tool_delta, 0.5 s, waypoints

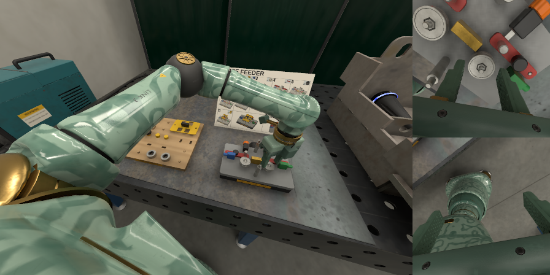R 306 161 15, 0 100 0, 82 0 -57, 110. L 227 400 288, -1 100 0, 96 0 28, 45. Base. Head 35 44. Camera 494, 0 70 72, 100 0 0

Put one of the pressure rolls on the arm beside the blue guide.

R500500500 L532438461499500499508 B500500500
